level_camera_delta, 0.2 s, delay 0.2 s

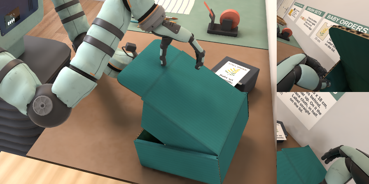R 101 408 611, 15 99 -5, 95 -16 -28, 69, tips 12 -3 104, 18 79 105, 3 79 105. L 132 489 697, 78 8 -62, -62 0 -78, 0, tips 11 -31 105, 18 -43 104, 3 -43 105. Base. Camera 642, 0 63 78, 100 0 0

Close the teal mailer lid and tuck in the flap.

R505516498500500498497t500504501i500500500m500501500 L500499500500500500500t505491497i500502499m500503499 B500500500
